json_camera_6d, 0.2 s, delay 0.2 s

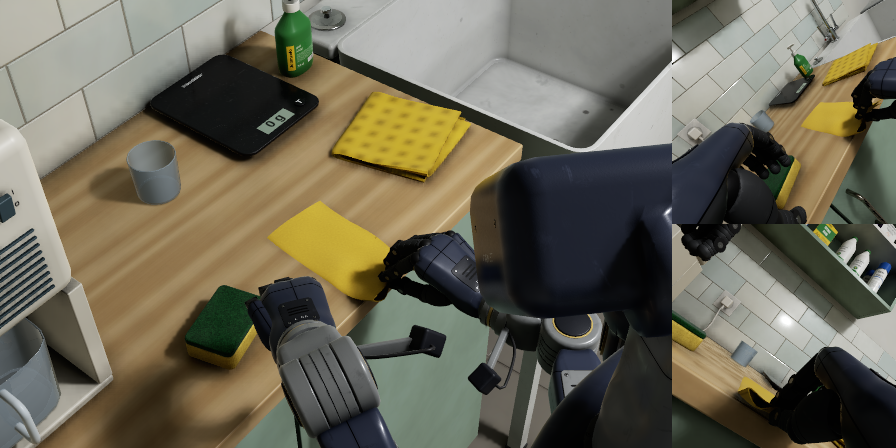R 70 65 1191, -60 9 79, -50 -82 -29, 0, tips 16 39 125, 21 50 126, 5 51 126, -12 47 122, -27 49 109. L -33 123 1023, -5 44 90, 27 87 -41, 45, tips 15 -17 124, 21 -77 125, 4 -77 125, -12 -77 121, -28 -80 109. Camera 1785, -4 -71 -70
{"right": {"position": [0.070, 0.065, 1.191], "rotation": [-0.621, 0.570, -0.537, -0.499, -0.817, -0.290], "gripper": 0.000, "thumb": [0.016, 0.039, 0.125], "index": [0.021, 0.050, 0.126], "middle": [0.005, 0.051, 0.126], "ring": [-0.012, 0.047, 0.122], "little": [-0.027, 0.049, 0.109]}, "left": {"position": [-0.033, 0.123, 1.023], "rotation": [0.961, -0.222, 0.165, 0.272, 0.870, -0.411], "gripper": 0.045, "thumb": [0.015, -0.017, 0.124], "index": [0.021, -0.077, 0.125], "middle": [0.004, -0.077, 0.125], "ring": [-0.012, -0.077, 0.121], "little": [-0.028, -0.080, 0.109]}}

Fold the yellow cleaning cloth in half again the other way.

{"right": {"position": [0.061, 0.049, 1.186], "rotation": [-0.628, 0.566, -0.534, -0.525, -0.815, -0.245], "gripper": 0.000, "thumb": [0.022, 0.086, 0.095], "index": [0.018, 0.023, 0.111], "middle": [0.005, 0.035, 0.117], "ring": [-0.012, 0.047, 0.122], "little": [-0.027, 0.049, 0.109]}, "left": {"position": [-0.033, 0.123, 1.023], "rotation": [0.961, -0.222, 0.166, 0.272, 0.870, -0.411], "gripper": 0.045, "thumb": [0.015, -0.016, 0.124], "index": [0.021, -0.076, 0.125], "middle": [0.004, -0.077, 0.125], "ring": [-0.012, -0.077, 0.121], "little": [-0.028, -0.080, 0.109]}}
